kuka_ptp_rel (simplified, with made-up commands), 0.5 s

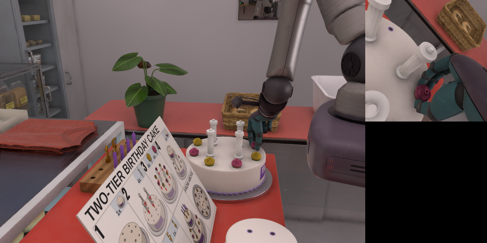R joints 49 47 16 136 33 -44 -16, 334 -222 108, -1 0 -100, 51 -86 0, 22, tips 15 27 125, 24 64 125, 6 65 125, -10 42 56, -22 41 51. Torso joints 866. Base. Camera 107 727 539, 43 -83 -35, -89 -45 -2

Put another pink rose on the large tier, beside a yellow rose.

PTP_REL {A1 -0.09, A2 -1.62, A3 0.05, A4 0.49, A5 0.79, A6 1.03, A7 -0.48}
GRIP(33.9)
SET_thumb({thumb_x -1.5, thumb_y -21.9, thumb_z 3.9})
SET_index({index_x 1.9, index_y 16.0, index_z 2.8})
SET_middle({middle_x 0.3, middle_y 13.6, middle_z 1.9})
